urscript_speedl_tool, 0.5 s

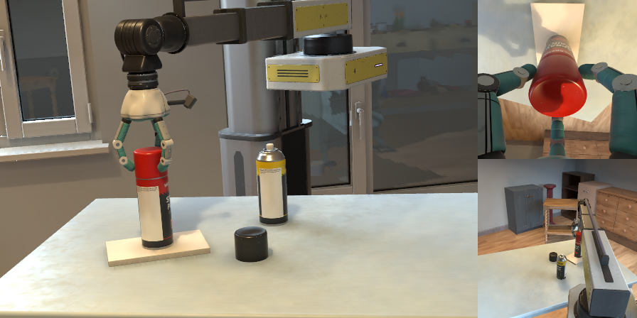R -195 308 1347, 0 100 0, -28 0 -96, 59, tips 0 -38 146, 33 19 145, -32 19 145. Camera 1299, -1 23 97, 100 6 0

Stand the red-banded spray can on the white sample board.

speedl(in_tool([0.000, 0.000, 0.001, 0.00, 0.00, 0.00]), a=5)
rq_move(112)
set_thumb([0.000, -0.059, 0.013])
set_index([0.066, 0.038, 0.019])
set_middle([-0.068, 0.038, 0.020])
